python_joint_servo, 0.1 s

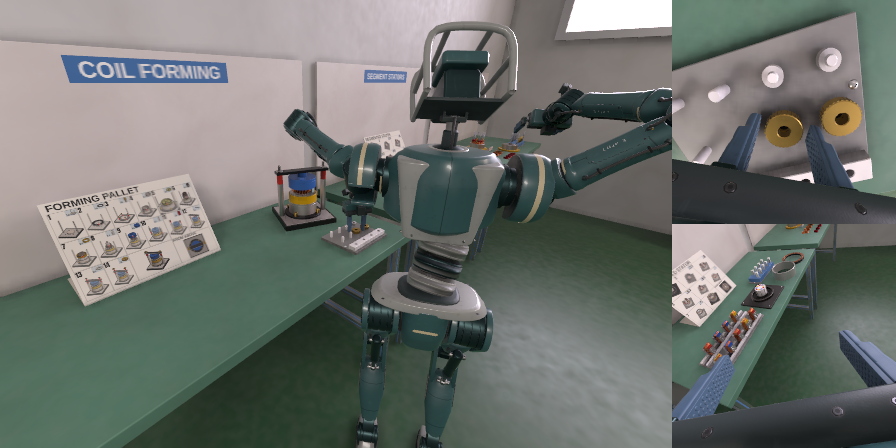R joints 33 138 -4 133 -78 34 48, 403 -321 444, 89 0 -47, 1 -100 0, 110. L joints -52 128 21 133 -99 48 104, 309 269 34, 0 0 -100, 54 -84 0, 48. Torso joints 365. Base. Camera -817 103 599, 88 20 -43, 23 -97 2
right.servo_j([0.579, 2.409, -0.072, 2.329, -1.368, 0.590, 0.844])
right.gripper.move(0.110)
left.servo_j([-0.913, 2.227, 0.363, 2.326, -1.736, 0.836, 1.809])
left.gripper.move(0.048)
torso.move(0.365)
base.move(0.000, 0.000, 0.000)

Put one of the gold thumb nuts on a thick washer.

left.servo_j([-0.942, 2.234, 0.364, 2.319, -1.767, 0.821, 1.829])
